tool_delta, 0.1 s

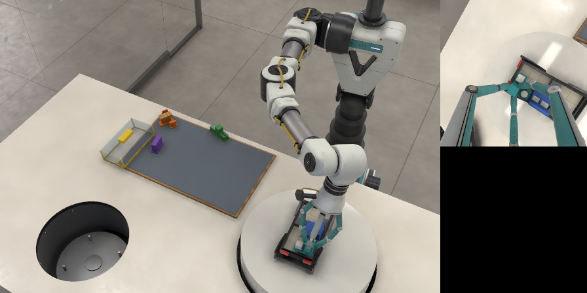R 206 1215 721, -22 95 -21, 42 29 86, 22, tips 0 -16 199, 16 10 199, -15 10 199. Base. Camera 1374, -2 75 67, 100 3 0

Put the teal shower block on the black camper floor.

R500500501499500501485t500503499i493497498m507497498 B500500500
